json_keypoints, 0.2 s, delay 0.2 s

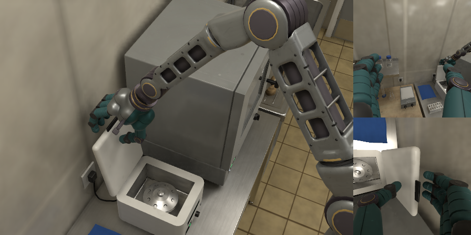R 468 -874 421, 35 -36 -86, 61 -61 50, 70, tips 0 -51 232, 37 48 235, 0 48 235, -37 48 235. L 582 2 821, 52 -85 -7, -85 -52 5, 202, tips 0 120 232, 37 -117 234, 0 -117 234, -37 -117 234. Camera 633 119 1572, -26 -63 -74, -94 34 3
{"right": {"points": [425.9, -830.8, 524.6, 440.7, -846.4, 398.2, 496.1, -901.3, 443.8], "thumb": [0.0, -50.6, 232.1], "index": [36.8, 48.0, 234.8], "middle": [0.0, 48.0, 234.8], "ring": [-36.8, 48.0, 234.8]}, "left": {"points": [520.4, 104.1, 829.8, 487.8, -56.0, 826.6, 676.9, 59.3, 815.5], "thumb": [0.0, 119.6, 231.8], "index": [36.8, -116.9, 234.5], "middle": [0.0, -116.9, 234.5], "ring": [-36.8, -116.9, 234.5]}}

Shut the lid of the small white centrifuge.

{"right": {"points": [422.1, -828.2, 504.8, 437.2, -844.5, 378.5, 492.7, -899.4, 424.7], "thumb": [0.0, -51.5, 232.0], "index": [36.9, 48.0, 234.7], "middle": [0.0, 48.0, 234.7], "ring": [-36.9, 48.0, 234.7]}, "left": {"points": [520.8, 102.9, 829.4, 488.0, -57.1, 826.5, 677.2, 57.9, 815.4]}}
